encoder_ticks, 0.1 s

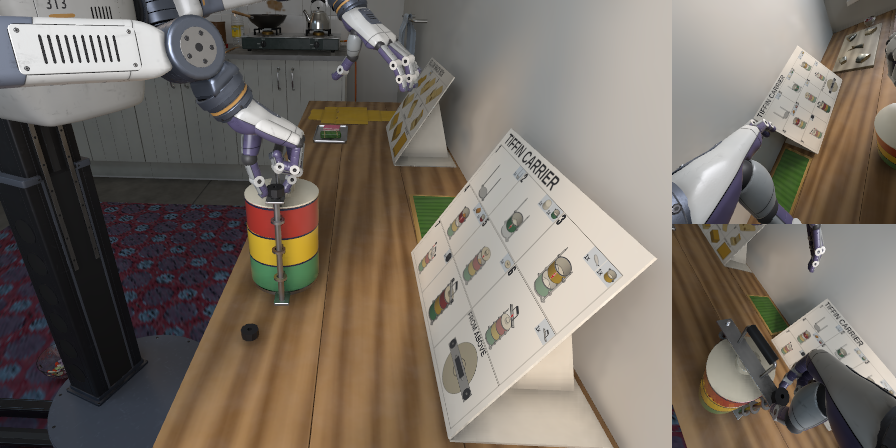R joints 88 42 -92 108 -104 52 -160, 542 -69 214, 0 0 -100, 65 76 0, 11, tips 16 28 125, 16 63 125, 6 45 69, -10 42 62, -22 40 56. L joints 109 57 -102 108 79 -60 39, 578 221 312, 0 0 -100, -96 30 0, 96, tips 15 35 108, 21 -128 108, 4 -128 109, -12 -129 106, -31 -124 85. Torso joints 739. Base. Camera 867 -586 473, -35 81 -47, 91 41 1
3047,2531,998,3272,860,2635,228,11,16,28,125,16,63,125,6,45,69,-10,42,62,-22,40,56,3285,2695,889,3278,2944,1362,2490,96,15,35,108,21,-128,108,4,-128,109,-12,-129,106,-31,-124,85,739,0,0,2048

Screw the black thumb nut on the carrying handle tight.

3047,2531,998,3272,860,2636,229,16,18,24,125,15,67,125,6,45,68,-10,42,62,-22,40,56,3285,2695,889,3278,2944,1362,2490,96,15,35,108,21,-128,108,4,-128,109,-12,-129,106,-30,-124,84,739,0,0,2048
